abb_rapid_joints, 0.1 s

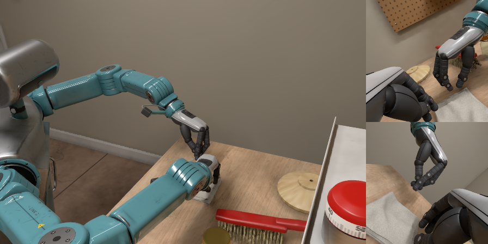R joints 136 70 -116 107 -61 31 156, 600 -246 45, 26 27 -93, 64 68 37, 11, tips 15 34 125, 21 60 125, 4 60 125. L joints 116 7 -85 79 80 -47 43, 601 -151 75, -3 -37 -93, -75 62 -22, 0, tips 13 -56 119, 21 -49 125, 5 -40 119. Torso joints 130. Camera 330 -939 642, 25 84 -48, 95 -31 -5
T_ROB_R: MoveAbsJ [136.1,69.7,-116.3,106.8,-61.1,31.0,156.4], vmax, fine, tool0;
T_ROB_R: g_MoveTo 11.4;
T_ROB_R: Set_thumb [15.0,33.5,124.7];
T_ROB_R: Set_index [20.7,59.7,125.2];
T_ROB_R: Set_middle [4.3,60.0,125.1];
T_ROB_L: MoveAbsJ [115.8,7.3,-85.0,79.1,80.4,-47.0,42.5], vmax, fine, tool0;
T_ROB_L: g_MoveTo 0.0;
T_ROB_L: Set_thumb [13.2,-56.3,118.9];
T_ROB_L: Set_index [21.5,-49.0,125.2];
T_ROB_L: Set_middle [4.8,-39.8,119.4];
Set_torso [130.1];

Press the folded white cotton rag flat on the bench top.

T_ROB_R: MoveAbsJ [135.9,69.8,-116.6,107.4,-61.7,30.4,156.8], vmax, fine, tool0;
T_ROB_R: g_MoveTo 11.7;
T_ROB_R: Set_index [20.6,60.0,125.3];
T_ROB_R: Set_middle [4.3,59.9,125.1];
T_ROB_L: MoveAbsJ [113.0,5.0,-84.1,74.1,80.8,-43.7,40.5], vmax, fine, tool0;
T_ROB_L: Set_thumb [15.2,-46.5,122.9];
T_ROB_L: Set_index [20.9,-48.5,125.0];
T_ROB_L: Set_middle [3.7,-48.4,124.4];
